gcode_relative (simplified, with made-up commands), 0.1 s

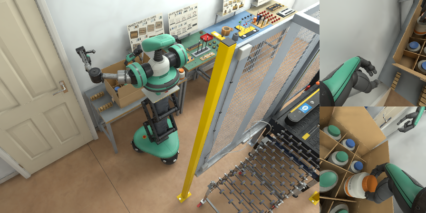R 493 3 254, 24 -6 -97, 25 97 0, 48, tips 16 15 124, 24 78 125, 7 78 125, -10 42 56, -22 42 51. L 560 391 382, -23 13 -97, -84 48 26, 17, tips 15 -31 124, 24 -62 125, 6 -63 125, -10 -40 66, -21 -39 59. Base. Camera -1116 808 1765, 51 -37 -78, -58 -81 1

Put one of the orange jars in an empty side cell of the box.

T1 G91 G1 X1.7 Y-0.3 Z-11.4 A-0.2 B0.1 C0.0 S32.9
T2 G91 G1 X0.0 Y0.0 Z0.0 A0.0 B0.0 C0.0 S17.2
